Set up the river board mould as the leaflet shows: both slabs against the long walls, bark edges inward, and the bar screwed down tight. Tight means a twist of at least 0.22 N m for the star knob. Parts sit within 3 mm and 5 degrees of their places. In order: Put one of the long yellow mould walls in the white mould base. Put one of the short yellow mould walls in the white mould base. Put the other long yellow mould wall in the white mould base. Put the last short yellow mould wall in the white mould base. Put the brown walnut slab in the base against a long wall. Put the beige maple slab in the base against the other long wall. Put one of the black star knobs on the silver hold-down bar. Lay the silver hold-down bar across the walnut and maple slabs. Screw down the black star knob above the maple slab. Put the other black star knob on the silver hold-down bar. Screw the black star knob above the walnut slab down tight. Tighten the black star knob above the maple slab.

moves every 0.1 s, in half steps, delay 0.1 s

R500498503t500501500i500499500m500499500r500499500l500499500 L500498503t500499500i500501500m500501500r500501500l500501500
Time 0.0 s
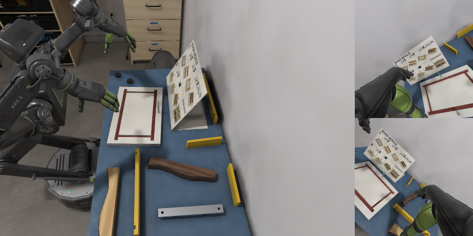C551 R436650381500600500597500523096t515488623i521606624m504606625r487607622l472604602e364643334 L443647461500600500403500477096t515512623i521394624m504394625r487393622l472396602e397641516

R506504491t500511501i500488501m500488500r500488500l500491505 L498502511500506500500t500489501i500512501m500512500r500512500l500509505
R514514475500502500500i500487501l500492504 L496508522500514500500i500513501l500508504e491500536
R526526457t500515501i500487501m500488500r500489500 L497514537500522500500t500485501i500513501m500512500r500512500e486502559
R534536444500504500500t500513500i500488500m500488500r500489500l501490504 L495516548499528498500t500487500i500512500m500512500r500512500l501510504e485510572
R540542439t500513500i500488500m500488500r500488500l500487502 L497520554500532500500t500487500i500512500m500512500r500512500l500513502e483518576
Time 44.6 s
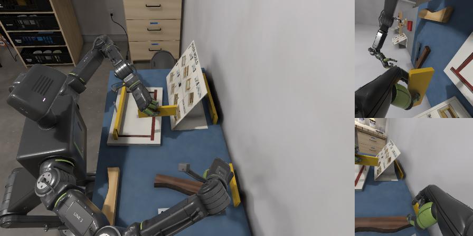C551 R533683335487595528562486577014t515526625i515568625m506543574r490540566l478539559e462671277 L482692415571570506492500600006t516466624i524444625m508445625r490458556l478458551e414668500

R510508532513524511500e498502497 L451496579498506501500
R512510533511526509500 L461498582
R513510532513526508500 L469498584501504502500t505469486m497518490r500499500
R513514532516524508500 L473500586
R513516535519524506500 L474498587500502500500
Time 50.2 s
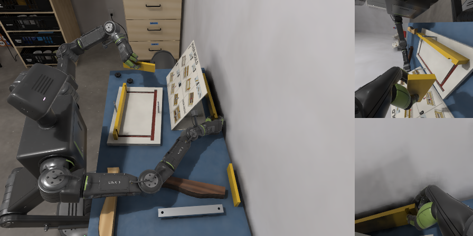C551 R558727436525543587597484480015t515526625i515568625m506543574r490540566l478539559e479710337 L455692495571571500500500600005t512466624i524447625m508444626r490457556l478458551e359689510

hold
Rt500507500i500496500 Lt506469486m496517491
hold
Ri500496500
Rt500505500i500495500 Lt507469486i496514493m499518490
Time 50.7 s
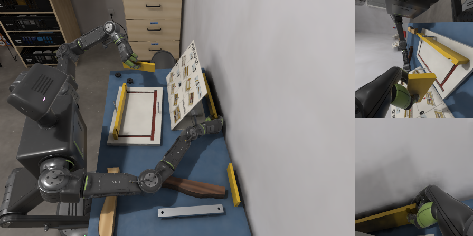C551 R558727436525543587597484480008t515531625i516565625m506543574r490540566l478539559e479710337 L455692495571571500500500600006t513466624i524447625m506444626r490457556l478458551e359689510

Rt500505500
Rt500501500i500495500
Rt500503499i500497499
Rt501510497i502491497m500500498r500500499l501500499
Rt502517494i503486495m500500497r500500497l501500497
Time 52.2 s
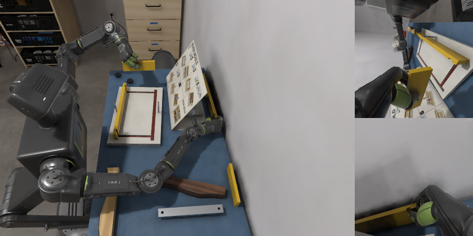C551 R558727436525543587597485479001t515536624i516560625m507544566r491540558l479540552e479710337 L455692495571571500500500600006t515466624i521444625m504446625r490457556l478458551e359689510

R500496463497502500500m500501498r499501499l500501499 Lt501478492i500512495m501511494
R501496450494502499500e507490458 Lt501480493i499511496m501510495
R499496447494500499500 Lt500481493
R498498445496500501500t502516495r500501499l500501499 Lt500481493i498510496m501509495
R496498446494500502500 Lt500482494m500508496
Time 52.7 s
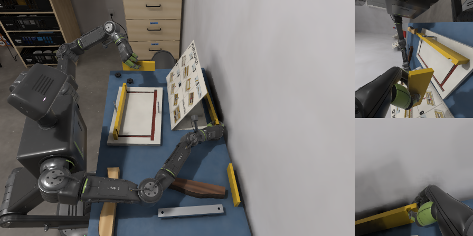C551 R558727425527546585596483479001t515536624i516560625m507545563r490542557l478541551e480709327 L455692495571571500500500600006t515467624i523445625m506446625r490457556l478458551e359689510

R496498446493500500500
R494498447493500500500e499480454 Lt500483494i498509496m499508496
R494498447493500500500 Li498508497e501504502
R494496447493500500500
R493496449491500501500
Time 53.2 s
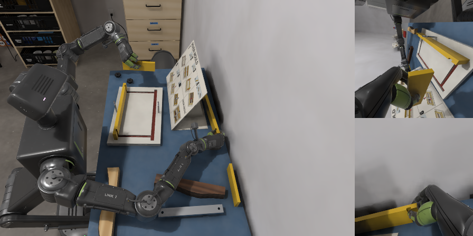C551 R557727411527551582596483479001t516537624i516560625m507545563r490542556l478542551e479706314 L455692495571571500500500600007t515467624i523445625m507445625r490457556l478458551e359689510

R493496449491500501500
R496498449493500500500
R494498447493500500500e492480461
R494498447491500501500
R494496447491500501500
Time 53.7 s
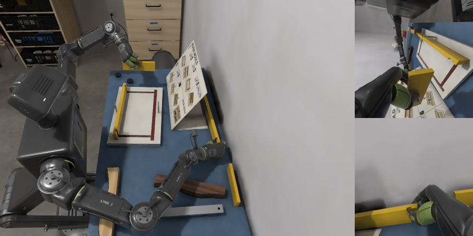C551 R556727397527557577596482480001t516537624i516560625m507545563r490542556l478542551e477702302 L455692495571571500500500600007t515467624i523445625m507445625r490457556l478458551e359689511

R494496447493500500500
R494496447494500502500
R492496447492500503500
R490496448491500501500e484476464
R490496448493500500500
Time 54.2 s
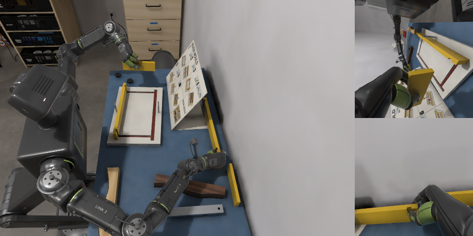C551 R554727383527563573596482480001t517537624i516560625m507545563r490542556l478542551e474697292 L455692495571571500500500600007t515467624i523445625m507445625r490457556l478458551e359689511

R490496448494500502500
R493496453494500502500
R495496462494500502500
R495496472
R494496482
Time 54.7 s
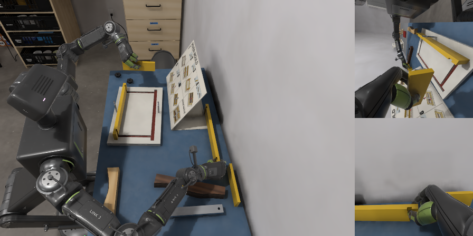C551 R553727371526568569596482481000t517537624i516560625m507545563r490542556l478542551e469693283 L455692495571571500500500600007t515467624i523445625m507445625r490457556l478458551e359689511

Rt499515494m500500499r500501499
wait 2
Rt499507498i501492498 Lt502483494i499508497
Rt500500501i500499500m500500501r500499500
Rt500498500i500502500
Rt501496500i500504500
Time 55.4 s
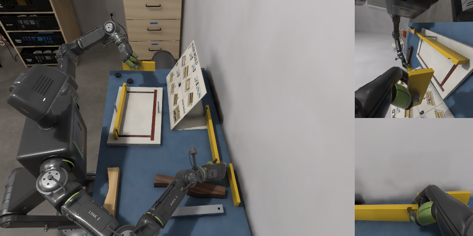C551 R552727370526568569597482481002t516536624i516560625m507545562r490543556l478542551e468693282 L455692495571571500500500600007t515467624i523445625m507445625r490457556l478458551e359689511

Rt500488499i500511500m500500502r500499502l500499501
Rt499485499i499512500m500499505r500499504l501498505
Rt498490500i499507500m500500506r500499507l500498504
Rm500500506r500499506l501498504
R498490494i500499500m500500506r500500503l500499504
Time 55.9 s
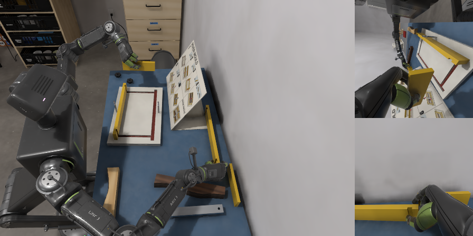C551 R552727370526568569597482481021t516522624i515572625m507544568r490541560l478540554e468693282 L455692495571571500500500600007t515467624i523445625m507445625r490457556l478458551e359689511

R499472488499500498500t500501500r500500502e497478492
R500460490496498501500r500500502l500500503
R499456496492494506500m500500501
R498464514487490512500r500500502
R497474537483486514500
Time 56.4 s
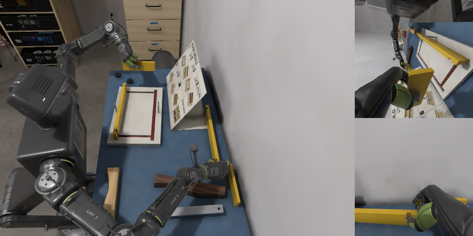C551 R552720368524570567597483484021t515522624i515572625m507544573r490540565l478539559e468686282 L455692495571571500500500600007t515467624i523445625m507445625r490457556l478458551e359689510

R494482556480484514500 L499498498
R491490563482486513500
R489492567485490510500e525474563
R489494567489492508500
R489494564490492507500
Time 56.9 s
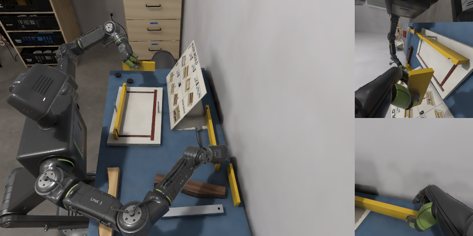C551 R550716385505583556600495499020t515522624i515572625m507544574r490541566l478539559e476676299 L455692495570571500500500600007t515467624i523445625m507445625r490457556l478458551e359689510

R492496557492492506500
R495496548493494505500
R497496537495498503500
R496498522497498502500e504492527
hold
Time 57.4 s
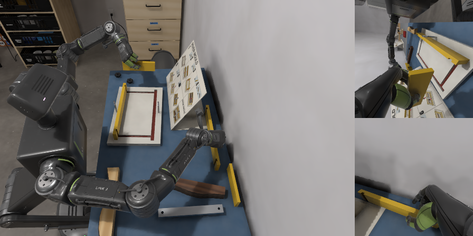C551 R548716399498587550600500504020t515522624i515572625m507544574r490541566l478539559e479674311 L455692495571571500500500600007t515467624i523445625m507445625r490457556l478458551e359689510

hold
hold
hold
hold
Rt500496501i500505501m499500504r500499501
Rt500486502i501513502m499503521r500497512l501498505
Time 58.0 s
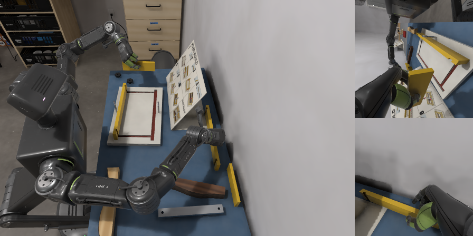C551 R548716399497587550600500505021t515522624i515572625m507544574r490541566l478539559e479674311 L455692495571571500500500600007t515467624i523445625m507445625r490457556l478458551e359689510

Rt500475501i502526501m497524543r498512541l501501526
Rt500472498i503527498m497548545r497540554l497524546
Rt500478497i505519497m499558530r496565542l492559540
Ri504509498r499550518l492562518
Rm501520501r500527501l496538500
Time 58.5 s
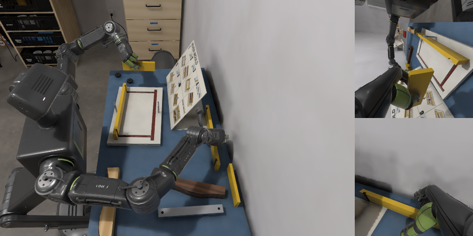C551 R548716399497587550600500505092t515490624i519600626m504594626r487586624l474576610e479674311 L455692495571571500500500600007t515467624i523445625m507445625r490457556l478458551e359689510

Rm500507499r501513497l500514495
Rt500501500i500499500m500500499r500506498l500503499
Rt500512502i500485501m500489500r500491499l501491504
Rt500516501i500485501m500488500r500488500l501491504
Rt500515501i500488500m500488500r500488500l501490504
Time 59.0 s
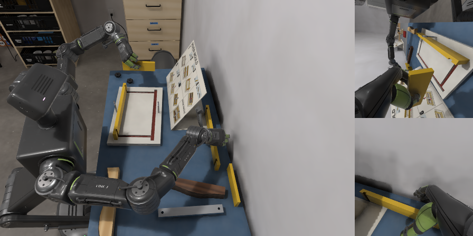C551 R548716399498587550600500505089t515494624i521596626m504599625r487598622l472596607e479674311 L455692495571571500500500600007t515467624i523445625m507445625r490457556l478458551e359689510

Rt500511500i500489500m500488500r500489500l500489501
Rt500512500i500488500m500488500r500488500l500488501
Rt500513500i500488500m500488500r500488500l500489500
Rt500511500i500490500m500488500r500488500l500496500
Rt500508500i500495500m500495500r500495500l500496500 Li499507497m499509495
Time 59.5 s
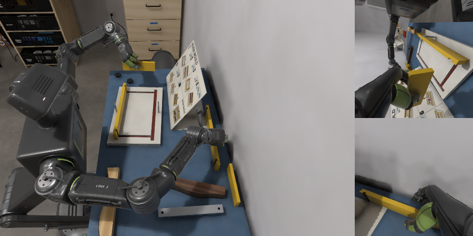C551 R548716399498587550600500505050t515515625i521578626m504581625r487580622l473579609e479674311 L455692495571571500500500600007t515467624i523445625m507445625r490457556l478458551e359689510

Rt500502500i500497500m500495500r500495500
Rt500499500m500499500r500498500
Rt500504499i500496499m500497499
Rt500501500i500499500m500499500
R502500503t500506499i500497500m500498500
R509504509t500499500i500502500
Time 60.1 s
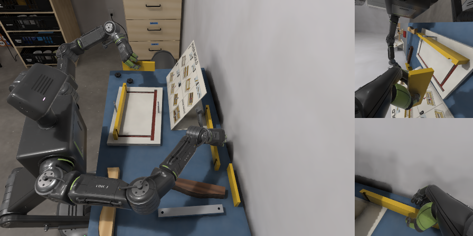C551 R548716399498587550600500505037t515521624i521571625m504574625r488574622l473576609e479674311 L455692495571571500500500600007t515467624i524445625m507445625r490457556l478458551e359689510

R510512515t500499500
R513520518502502499500
R510526517
R504530512
R500530507
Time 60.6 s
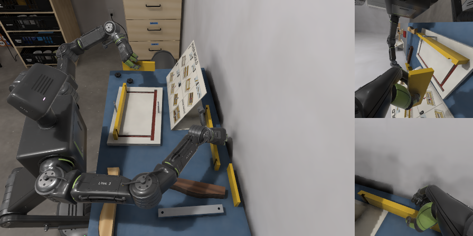C551 R551721403498586550600500504038t515520624i521573625m504573625r488574622l473576609e480677317 L455692495571571500500500600007t515467624i524445625m507445625r490457556l478458551e359689510

R499528506
R497524502
R497516500
R499510498
hold
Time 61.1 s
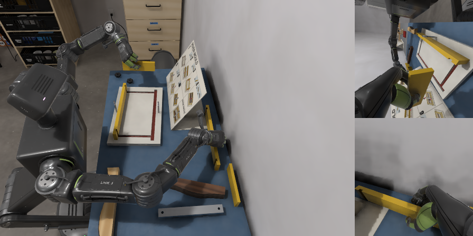C551 R551728405498586550600500504038t515520624i521573625m504573625r488574622l473576609e481681318 L455692495571571500500500600007t515467624i524445625m507445625r490457556l478458551e359689510

hold
Rt500501500m500499500r500498500
Rt500505500i500496500m500495500r500495500l500496500
Rr500495500
Rt500504500m500495500r500494500l500496500
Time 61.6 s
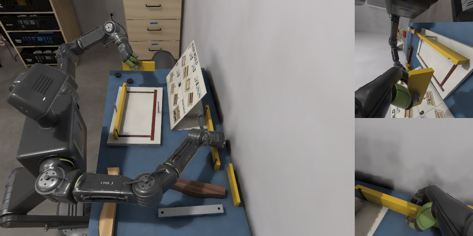C551 R551729405498586550600500504031t515524624i521571625m504569625r488570622l472573609e481681319 L455692495571571500500500600007t515467624i524445625m507445625r490457556l478458551e359689510

Rt500504500i500496500m500495500r500494500l500496500
Ri500496500m500495500r500494500l500495500
Rt500504500m500495500r500494500l500495500
Rt500504500i500496500m500495500r500494500l500495500
Rt500504500i500496500m500495500r500494500l500495500
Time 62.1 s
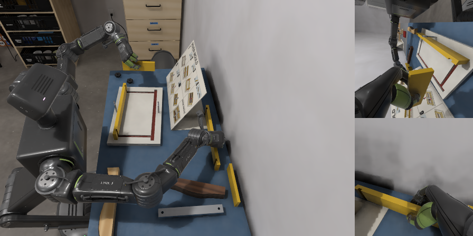C551 R551729405498586550600500504021t515528624i521566625m504563625r488562622l472567609e481681319 L455692495571571500500500600007t515467624i524445625m507445625r490457556l478458551e359689510

Rt500504500i500496500m500495500r500494500l500494500
Rt500504500i500496500m500495500r500500499l500494500
Rt500499500i500496500m499500500l500494500
Ri500496500m500501499l500494500
Ri500496500l500494500
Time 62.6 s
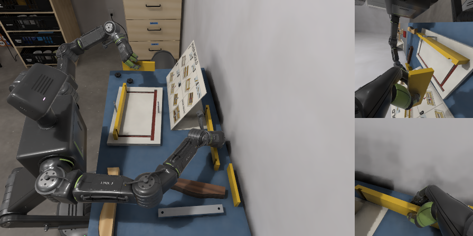C551 R551729405498586550600500504014t515530625i521560625m504559626r487560621l472558610e481681319 L455692495571571500500500600007t515467624i524445625m507445625r490457556l478458551e359689510

Ri500496500l501499499
Rt500501500i500495500
Rt500504499i500499500l501500499
Rt501517495i500494497m500497499r500499500
Rt503529489i499487494m500494497r500497499
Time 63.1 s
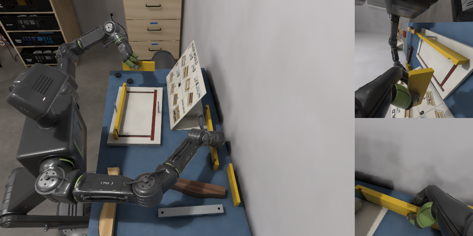C551 R551729405498586550600500504014t515529625i521557626m504560625r487560621l473556609e481681319 L455692495571571500500500600007t515467624i524445625m507445625r490457556l478458551e359689510

Rt504534485i499483492m500492496
R500486497t503532486i499481492m500493497r501497499l501498499
R505468497e497480507
R507444495i499480491m501493497
R505426489l500499500
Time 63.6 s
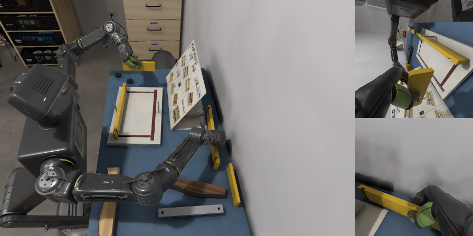C551 R552725405498587550600500504010t516533624i521558626m504558624r488558621l473556608e481680319 L455692495570571500500500600007t515467624i524445625m507445625r490457556l478458551e359689510

R503424476
R501434460
R500444448
R500452441
R496458436e487482455
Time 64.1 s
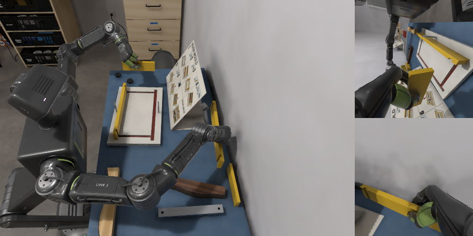C551 R553708396498587550600500504010t516533624i519558626m505558624r488557621l473556609e479673314 L455692495571571500500500600007t515467624i524445625m507445625r490457556l478458551e359689511

R491464433
R484470430
R483476428
R483480431t502530487i500479490l500499500
R482484437
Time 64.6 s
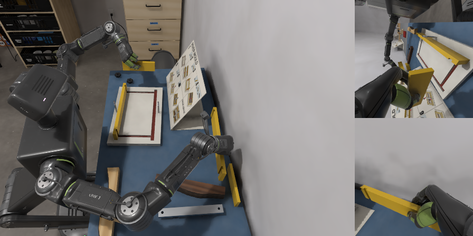C551 R550701378499586550600499504010t516533624i519558626m505558624r488557621l473556609e474670299 L455692495571571500500500600007t515467624i524445625m507445625r490457556l478458551e359689510

R483490448
R486494463e485496472
R491496477i503477490r499500500
hold
hold
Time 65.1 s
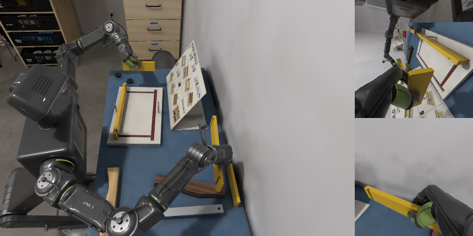C551 R547699367498587550600500504010t516533624i520558626m505558624r488557621l473555609e469670288 L455692495571571500500500600007t515467624i524445625m507445625r490457556l478458551e359689510

Rt501530487i498480491r500498500
hold
R484496494
R460494489
R437492484
